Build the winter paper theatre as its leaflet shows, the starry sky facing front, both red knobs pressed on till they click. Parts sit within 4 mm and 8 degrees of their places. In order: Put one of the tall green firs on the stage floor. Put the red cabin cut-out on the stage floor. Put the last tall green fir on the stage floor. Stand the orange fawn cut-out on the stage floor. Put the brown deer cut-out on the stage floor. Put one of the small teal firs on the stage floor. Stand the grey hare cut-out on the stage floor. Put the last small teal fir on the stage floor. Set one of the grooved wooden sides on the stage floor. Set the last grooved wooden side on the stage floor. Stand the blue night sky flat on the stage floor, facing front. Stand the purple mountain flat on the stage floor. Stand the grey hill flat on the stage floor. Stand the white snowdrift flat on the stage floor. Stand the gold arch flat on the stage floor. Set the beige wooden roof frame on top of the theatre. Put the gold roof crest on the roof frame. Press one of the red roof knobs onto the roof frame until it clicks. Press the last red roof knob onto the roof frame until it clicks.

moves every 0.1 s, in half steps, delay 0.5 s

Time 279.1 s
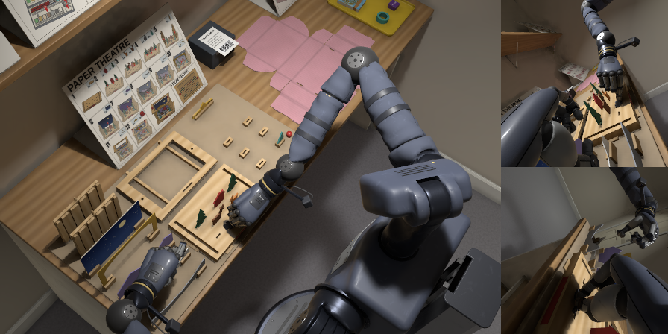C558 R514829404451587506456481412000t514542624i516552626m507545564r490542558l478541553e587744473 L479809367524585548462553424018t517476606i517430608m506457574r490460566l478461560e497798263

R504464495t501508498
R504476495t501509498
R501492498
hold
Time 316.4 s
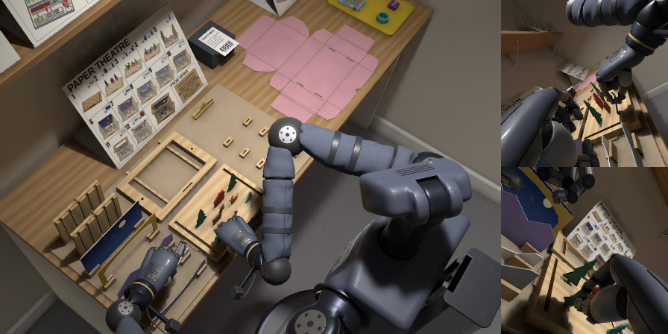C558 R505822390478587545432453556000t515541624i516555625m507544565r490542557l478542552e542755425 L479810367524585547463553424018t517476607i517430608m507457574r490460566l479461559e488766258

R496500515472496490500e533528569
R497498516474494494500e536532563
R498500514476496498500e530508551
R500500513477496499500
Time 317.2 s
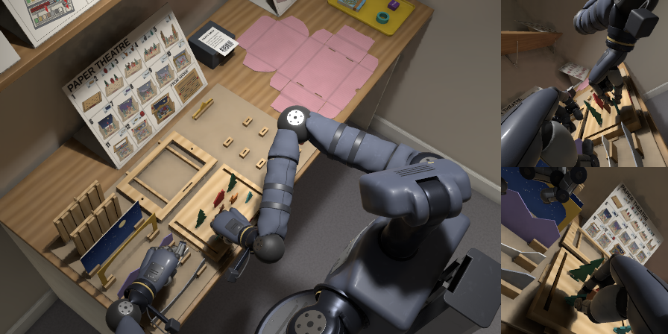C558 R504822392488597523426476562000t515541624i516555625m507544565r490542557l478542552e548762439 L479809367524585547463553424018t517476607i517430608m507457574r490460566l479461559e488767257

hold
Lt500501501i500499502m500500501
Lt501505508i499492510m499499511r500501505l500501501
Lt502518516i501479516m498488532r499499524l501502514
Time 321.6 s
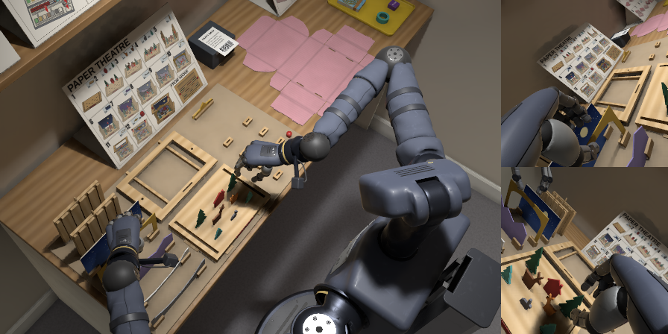C558 R522802427472596498405473518017t515524624i515569626m506543574r490540566l479539560e610749480 L453798380503595531523530407030t515477624i521432626m504431626r488431622l472427609e481761266

R537510534502482504500 L474496512493484499500
R538510532502482504500 L476496514493484499500
R541510529502482504500 L477494515493484499500
R542512527502482504500 L477494515493484499500
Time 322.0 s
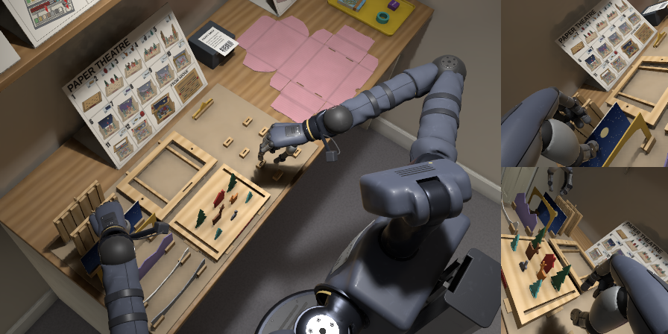C558 R537804442467594493406467496017t514524624i515569626m506543574r490540566l479539560e646752476 L443795386499597523544521413027t515475624i521433625m504433625r488432621l472429609e476758275

R541510526501482506500 L476496514494484498500
R546510523501480506500 L470496517493480499500
R557512516502474507500 L461496522488474498500
R546508510502478507500 L460500524487468497500
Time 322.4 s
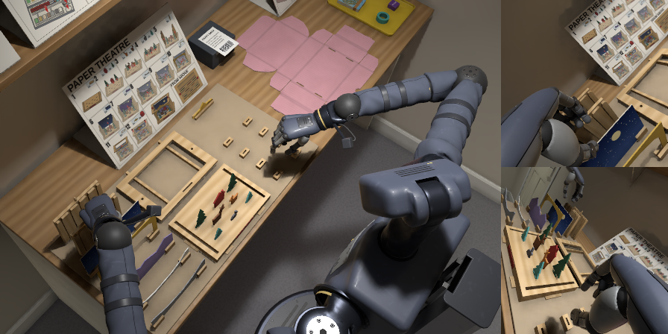C558 R545806449464593490409463484017t514524624i515569626m506543574r490540566l479539560e660754470 L437794388498599517555515418027t515475624i521433625m504432625r488432621l472430609e473757282

R520502504 L465508523487468497500
R503502500 L476510514490476499500
L489504504
hold
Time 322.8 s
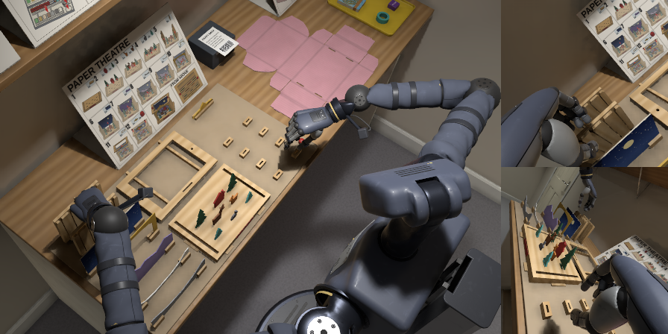C558 R555809454462591485413460470017t514524624i515569626m506543574r490540566l479539560e669758464 L431793392497599511567510426027t515475624i521433625m504432625r488432621l472430609e471755290

R501498498
hold
L500512503
L499530502
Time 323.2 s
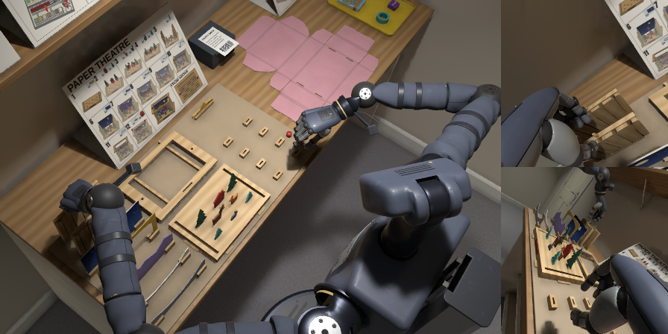C558 R560810455461591483417458464017t514524624i515569626m506543574r490540566l479539560e673760461 L424794395498600502580503441027t515475624i521433625m504432625r488432621l472430609e469753302

L498542499e500510500
L500544497500500503500
L501542498
L501542498500500503500
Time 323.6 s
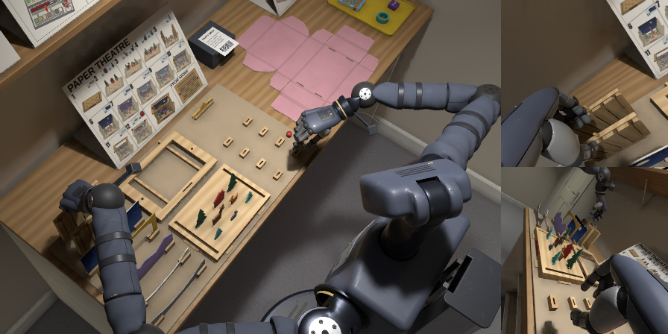C558 R560809455461591483417458464017t514524624i515569626m506543574r490540566l479539560e673760461 L424794395497600502580503441027t515475624i521433625m504432625r488432621l472430609e469753302

L500530500
L500512500
hold
Lt500499500i500501500l500501500
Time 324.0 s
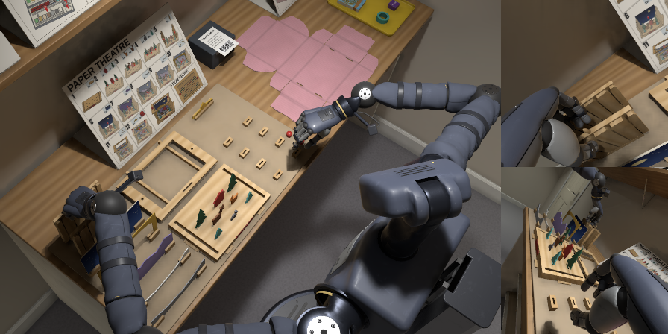C558 R560809455461591483417458464017t514524624i515569626m506543574r490540566l479539560e673760461 L424803395496600502580504441027t515475624i521433625m504432625r488432621l472430609e469756302

Lt500495500i500505500m500505500r500505500l500505500
hold
Lt500496500i500506500m500505500r500505500l500505500
Lt500496500i500506500m500505500r500505500l500505500
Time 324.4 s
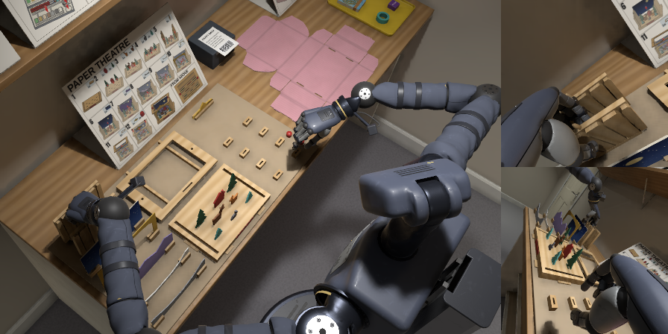C558 R560809455461591483417458464017t514524624i515569626m506543574r490540566l479539560e673760461 L424808395495600502580505441027t515475624i521433625m504432625r488432621l472430609e469759302

Lt500496500i500506500m500505500r500505500l500505500
Lt500496500i500506500m500505500r500505500l500505500
Lt500501500i500501499m500505500r500505500l500505500
Lt500497499i500503499m499500500r500507500l500506500
Lt501489497i500506498m500501499r500501499
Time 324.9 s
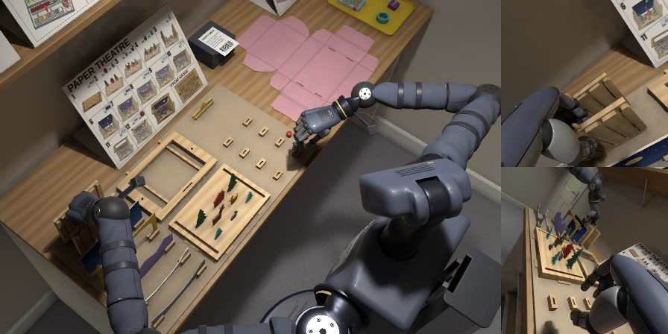C558 R560809455461591483417458464017t514524624i515569626m506543574r490540566l479539560e673760461 L424808395495600502580505440018t515470624i521438626m504437625r488437622l472435609e469759302

Lt502481494i500510497m500502498r500503499
Lt502477492i499511496m500504498r500504498l501502499
Lt502479492m500504498r500503499
Li499511496r501504499
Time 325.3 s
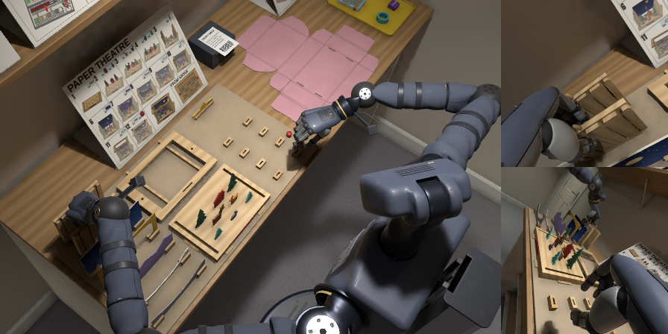C558 R560809455461591483417458464017t514524624i515569626m506543574r490540566l479539560e673760461 L424808395495600502580505440012t515469625i521442626m504442626r488442622l472441609e469758302

L500500500500498497500
L497500500498498496500r501504498
L496500502498498496500
L496500502498500496500
L497498500498500496500
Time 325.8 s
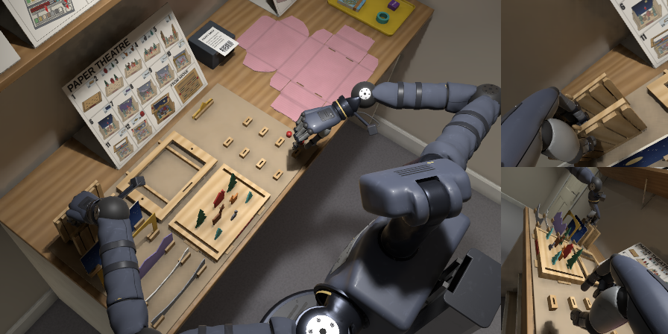C558 R560809455461591483417458464017t514524624i515569626m506543574r490540566l479539560e673760461 L424808395495600502580505440009t515467624i520443626m504442625r487443622l472444609e469758302

L497492500
L497480500
L500470500
L502466501502500501500
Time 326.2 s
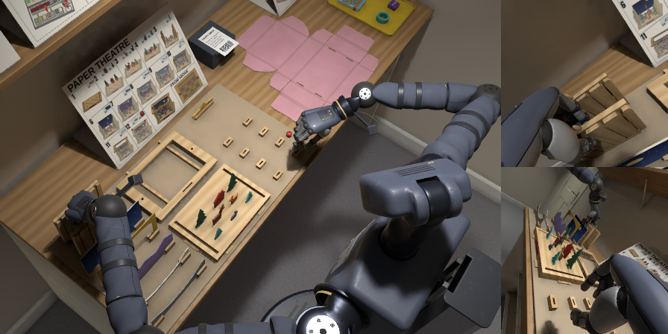C558 R560809455461591483417458464017t514524624i515569626m506543574r490540566l479539560e673760461 L424808395498600501580502440009t515467624i521444626m504443625r488443622l472444609e469758303

L501452506502510501500
L501434511502522501500
L507422519503530503500e501470506
L519418524504534501500t500480493i499513495r500502499e501468508
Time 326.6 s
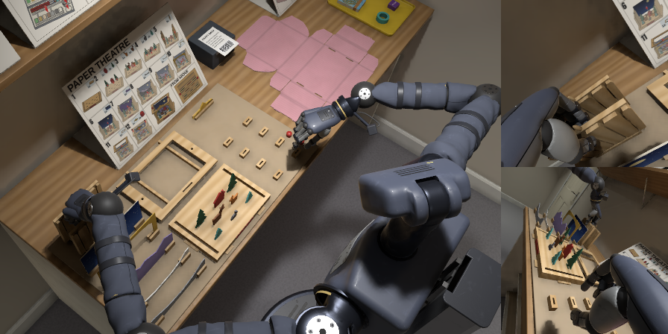C558 R559809455461591483417458464017t514524624i515569626m506543574r490540566l479539560e673760461 L423806396500600500580500440009t515467624i521444626m504443625r488443622l472444609e469758304

L534420528504536501500e501474511
L546428533503536503500e501480514
L559436536503538503500e503480513
L567444535504538501500
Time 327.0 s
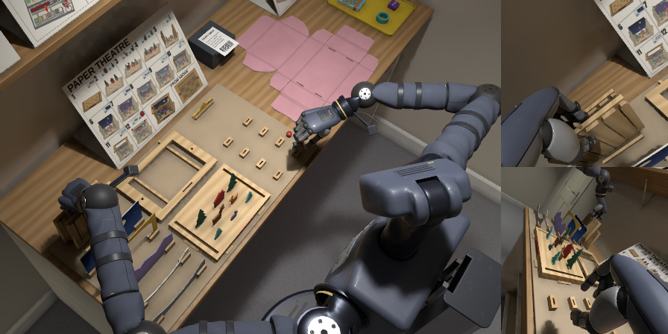C558 R560809455461591483417458464017t514524624i515569626m506543574r490540566l479539560e673760461 L423794397499600501573502432009t516466624i521442626m504443625r488444621l473445609e469754304

L574454536504536501500
L579460537506536502500
L581470537504536501500
L584476536504536501500t500480493l499500500
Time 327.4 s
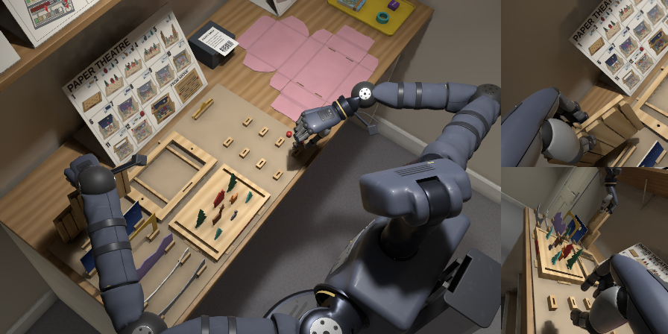C558 R560809455461591483417458464017t514524624i515569626m506543574r490540566l479539560e673760461 L431777404498600504551505414009t516466624i520442626m504443625r487444621l472445609e469748307

L587482536504536501500e502496523
L590488536504536501500
L590492533504536501500
L591500531503536503500
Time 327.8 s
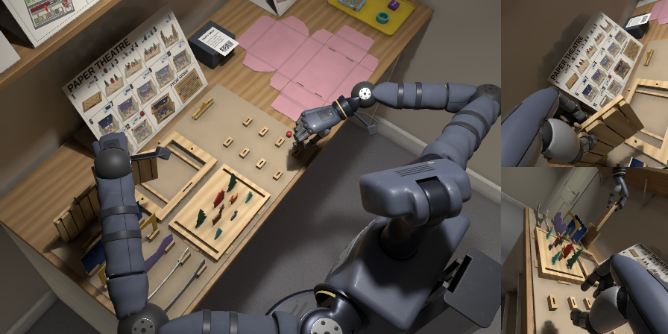C558 R560809455461591483417458464017t514524624i515569626m506543574r490540566l479539560e673760461 L448767413498600509525509404009t516466624i520442626m504443625r487444621l472445609e470746310

L588506532503536503500t499480493l501501500
L589514530504536501500e505512535
L588522526504536501500e506512534
Re500494503 L586526525504536501500
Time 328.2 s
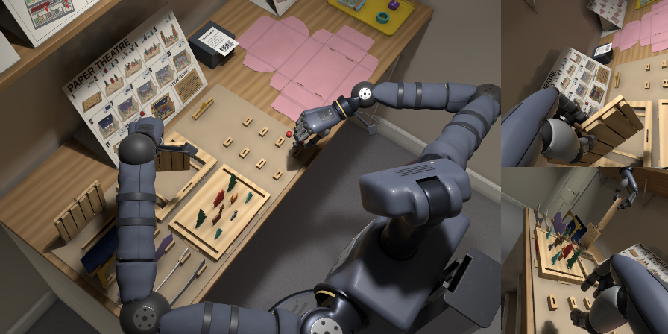C558 R560809455461591483417458464017t514524624i515569626m506543574r490540566l479539560e673760461 L468764421500599512497512401009t516466624i520442626m504443625r487444621l471445609e470745316

L583534522504536501500
L578544518504536501500
L572556513504534501500
L566566508504530501500
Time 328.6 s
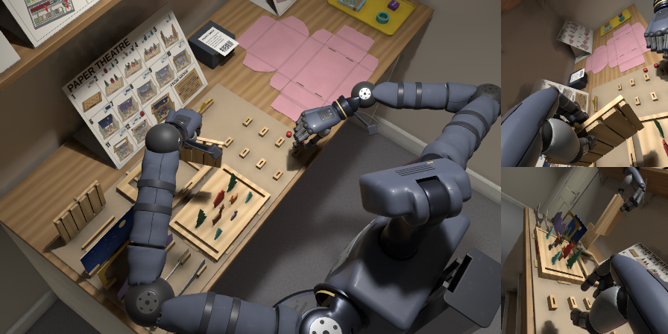C558 R560809455461591483417458464017t514524624i515569626m506543574r490540566l479539560e673760461 L488767428502599514470514406009t515466624i520442626m504443625r487444621l472445609e471748324

L556576502502522501500
L541582498
L527576496
L511560496
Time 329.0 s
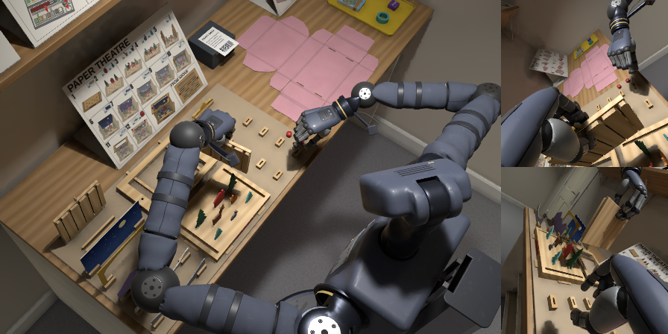C558 R560809455461591483417458464017t514524624i515569626m506543574r490540566l479539560e673759461 L506775433504599516445516418009t515466624i520442626m504443625r487444621l472445609e472753332

L501536498
L498514499i500514495m500503499r500501500l499501500
hold
L501498498
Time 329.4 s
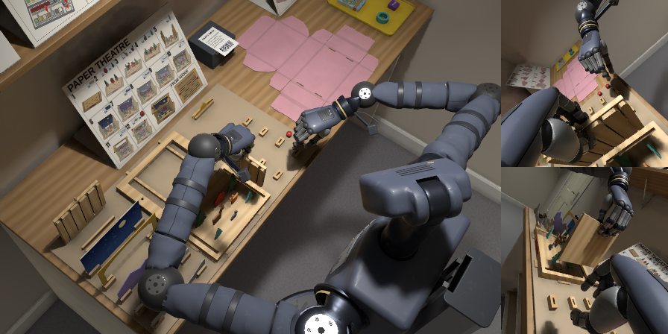C558 R560809455461591483417458464017t514524624i515569626m506543574r490540566l479539560e673759461 L517793434506598516434516426009t515466624i520442626m504443625r487444621l472445609e474763335

Lt499481493r501503499e498494499
L500502500503502497500
L499504502504504493500
L497510500501502493500
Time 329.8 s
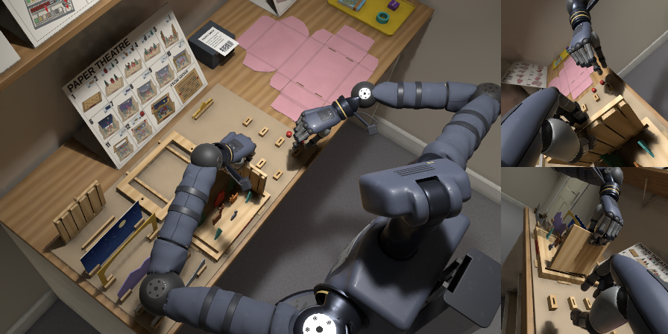C558 R560809455461591483417458464017t514524624i515569626m506543574r490540566l479539560e673759461 L517799433506598517435516426009t515466624i520442626m504443625r487444621l471446609e474769334

L497512497
L497510495
L497504495t498480493r500502499l501502500
L495500493
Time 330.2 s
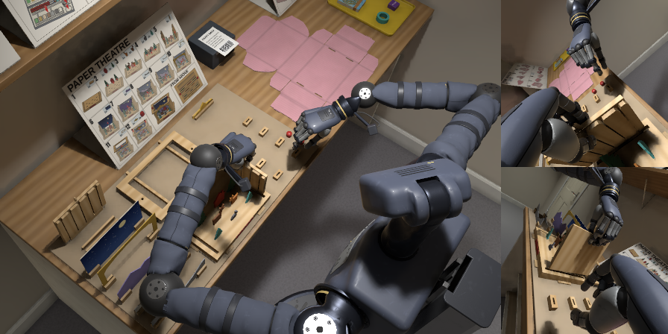C558 R560809455461591483417458464017t514524624i515569626m506543574r490540566l479539560e673759461 L518800433508598518434518427009t515466624i520443626m504443625r488444621l471446609e474769334

L495500493
L502500501496502502500
L511500509489502507500
L516500516487500510500
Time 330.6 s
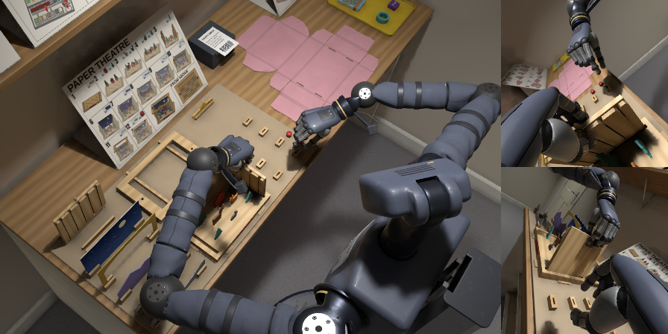C558 R560809455461591483417458464017t514524624i515569626m506543574r490540566l479539560e673759461 L517802433510598518434520427009t515466624i520443626m504443625r488444621l471446609e474771333

L517500517485500511500
L515500513487500510500
L514500509491500508500m501502500r500501500
L508502506493500502500
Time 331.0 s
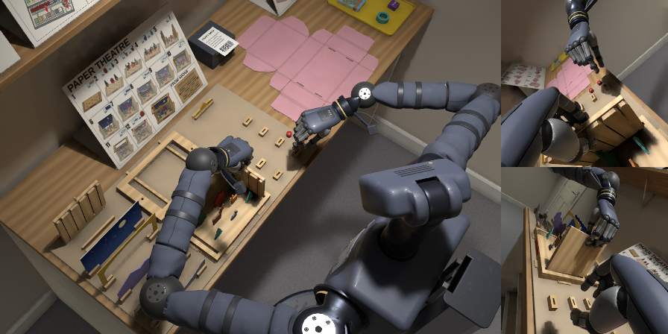C558 R560809455461591483417458464017t514524624i515569626m506543574r490540566l479539560e673759461 L517802433509598515433517427009t515467624i520443626m504443625r488444621l471446610e474771333

L501502506495500496500
L496504505
L496504505498500496500
L496504502
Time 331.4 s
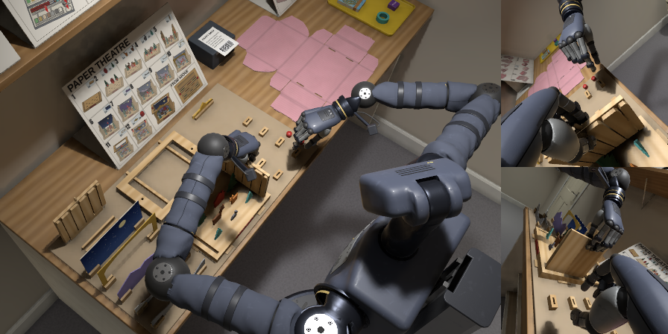C558 R560809455461591483417458464017t514524624i515569626m506543574r490540566l479539560e673759461 L520803435502600505433505426009t515467624i520443626m504443625r488444621l471446610e477766341

L500502500498500499500
hold
hold
hold
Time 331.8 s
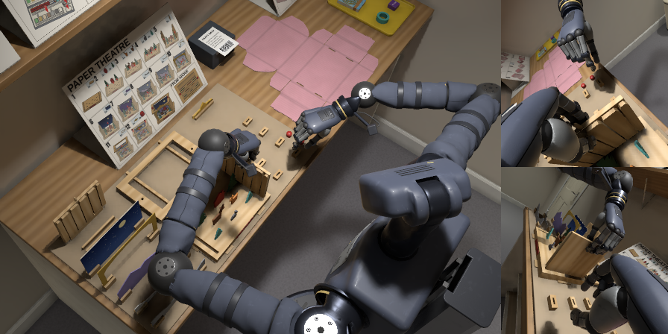C558 R560809455461591483417458464017t514524624i515569626m506543574r490540566l479539560e673759461 L520804437503600502433503426009t515467624i520443626m504443626r488444622l471446610e478766344

L498502499
L497504500
L497506500500500497500
L499506502t499485495i500510496m500502499
L499504502t499495499i500504499m500501500r500501500l500501500
Lt500501500i500499500m500499500r500499500l500499500e500496503
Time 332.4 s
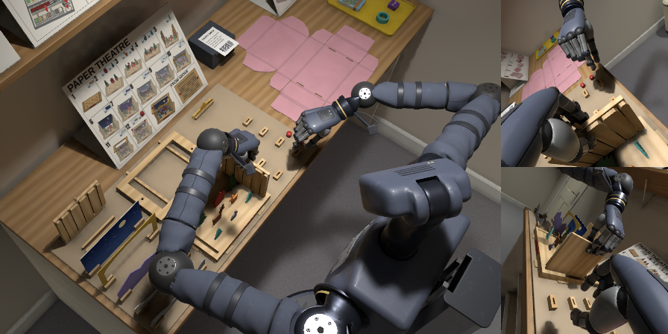C558 R560809455461591483417458464017t514524624i515569626m506543574r490540566l479539560e673759461 L520804437504600501433503426009t515467624i520443626m504443626r488444622l471446610e478766345

Lt500502500i500498500m500497500r500497500l500498500
Lt500503500i500497500m500496500r500496500l500497500
Lt500503500i500496500m500495500r500495500l500495500
Lt500507500i500491500m500492500r500490500l500485500
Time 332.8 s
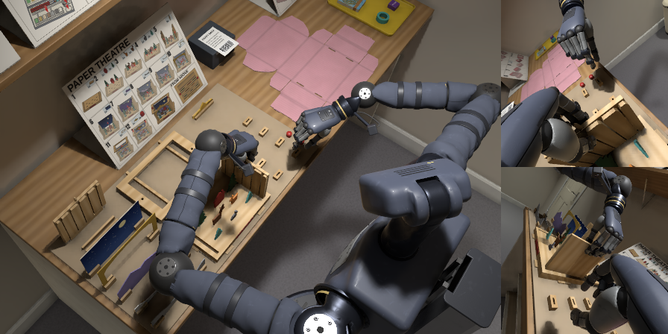C558 R560809455461591483417458464017t514524624i515569626m506543574r490540566l479539560e673759461 L519806437505600501433504426009t515467624i521443626m504443626r488444622l471446610e478767345

Lt500504500l501487500
Li500496499l501492499
Ll501497499
hold
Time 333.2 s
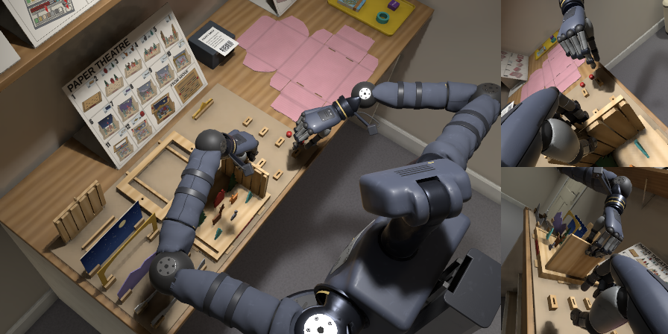C558 R560809455461591483417458464017t514524624i515569626m506543574r490540566l479539560e673759461 L519806437505600501433504426015t515470625i521440626m504440626r488442622l471444610e478767345

hold
L500496500
L500480500
L501464498
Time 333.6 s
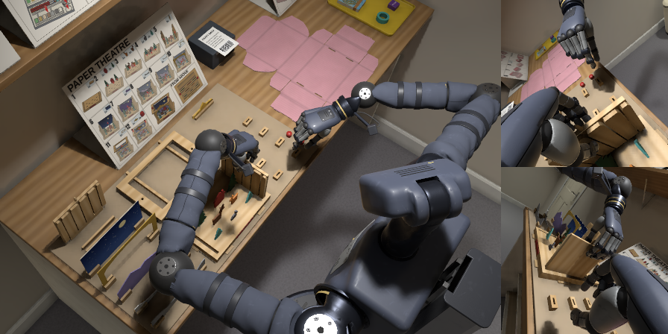C558 R560809455461591483417458464017t514524624i515569626m506543574r490540566l479539560e673759461 L519806437505600501433504426028t515475625i521432626m504432626r488432622l472430610e478767345

L501454498
L497452497
L481460495500488500500e492470491
L462470489500476500500
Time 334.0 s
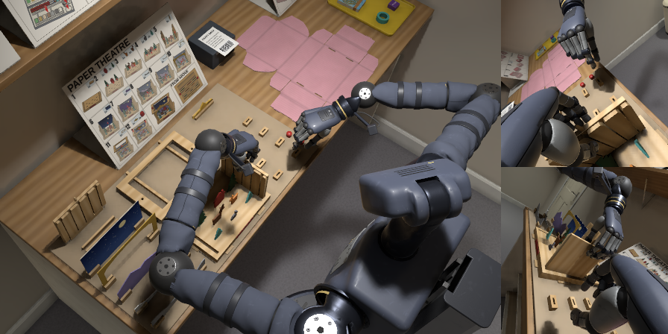C558 R560809455461591483417458464017t514524624i515569626m506543574r490540566l479539560e673759461 L519805437505600501433504426028t515475625i521432625m504432626r488432622l473429609e478767345

L443478481500468500500
L428484477500464500500
L420490475499464502500
L417494475499464502500
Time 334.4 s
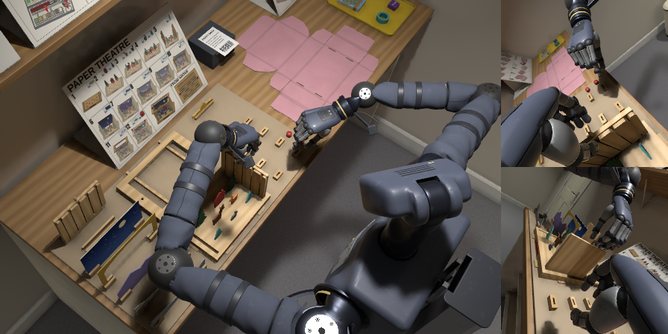C558 R560809455461591483417458464017t514524624i515569626m506543574r490540566l479539560e673759461 L519795437505600501434504425028t515475625i521432625m504432626r488432622l473429609e478763345

L412494474500464500500e484484448
L411494473500464500500
L411496473499462502500
L411498473499462502500
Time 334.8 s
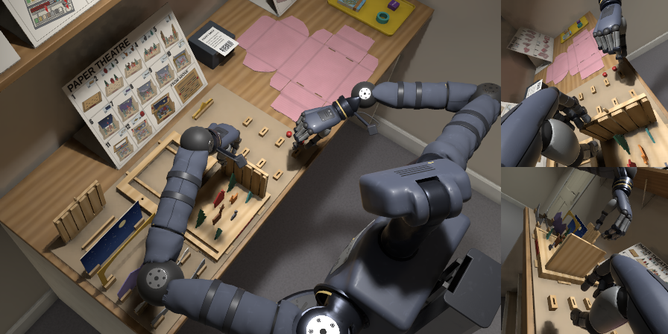C558 R560809455461591483417458464017t514524624i515569626m506543574r490540566l479539560e673759461 L505791433504600502454504411028t515475625i521432625m504432626r488432622l473429609e474758337

L411498473499464502500
L411498473500464503500
L411498473500464503500
L410500474500464500500e498492477
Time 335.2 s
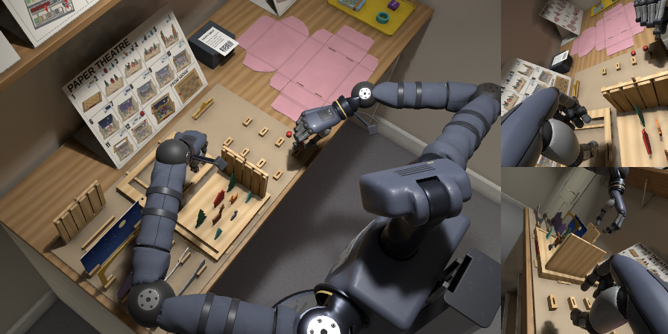C558 R560809455461591483417458464017t514524624i515569626m506543574r490540566l479539560e673759461 L486790427504600502481503402028t515475625i521432625m504432626r488432622l473429609e471755325

L411502473500464500500e498488483
L411502473499462502500
L411502473500462503500
L412502474500464503500
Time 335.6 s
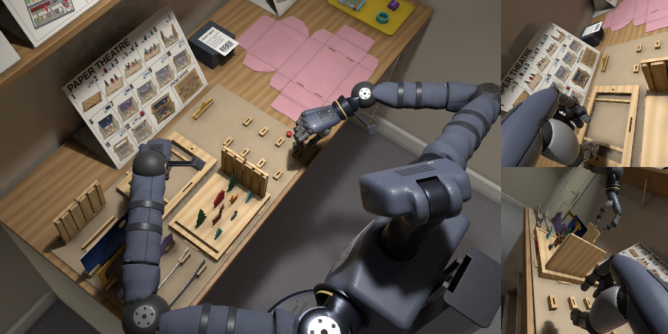C558 R560809455461591483417458464017t514524624i515569626m506543574r490540566l479539560e673759461 L466789421502600503509503400028t515475625i521432625m504432626r488432622l473429609e469754317

L412504474499464502500
L414506475499464502500
L418508476499464502500
L421510476500462503500e501494511
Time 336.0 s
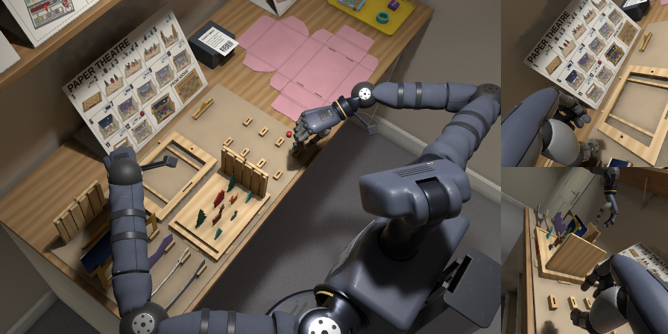C558 R560809455461591483417458464017t514524624i515569626m506543574r490540566l479539560e673760461 L446790415501600503537503407028t515475625i521432625m504432626r488432622l473429609e469753313

L430514478500462503500e501494514
L444516482499466502500
L469512490499480502500
hold
